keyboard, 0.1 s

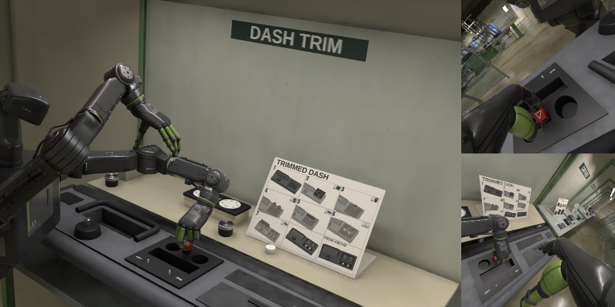R -173 503 1436, 0 100 0, 99 0 -13, 96, tips 15 -12 123, 21 106 124, 4 106 125, -13 107 122, -28 104 102. L -74 845 1517, -3 100 -1, 61 2 79, 20, tips 15 -29 124, 23 -64 125, 6 -64 125, -10 -42 56, -22 -42 51. Base. Camera 887, 3 33 94, 100 -8 0

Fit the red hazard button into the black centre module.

L> f2 x15
